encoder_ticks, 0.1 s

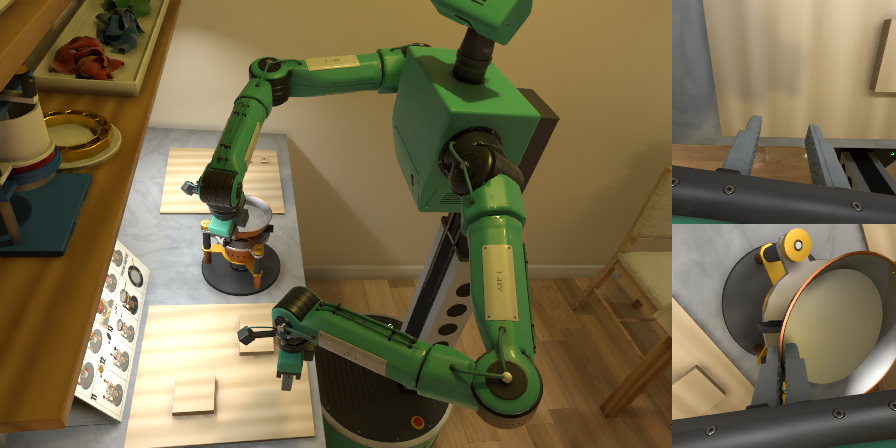R joints 85 -4 -101 70 90 -101 95, 559 69 192, -13 -36 -92, -32 -87 38, 4. L joints 30 72 -52 116 66 -80 30, 445 409 101, 0 0 -100, -17 -99 0, 42. Torso joints 802. Base. Camera 562 965 1015, -21 -73 -65, -98 15 14
3013,2002,900,2845,3072,903,3129,4,2395,2864,1456,3364,2804,1143,2395,42,802,0,0,2048

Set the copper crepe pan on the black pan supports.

3012,1999,898,2841,3073,898,3130,0,2395,2865,1456,3364,2803,1143,2395,42,802,0,0,2048
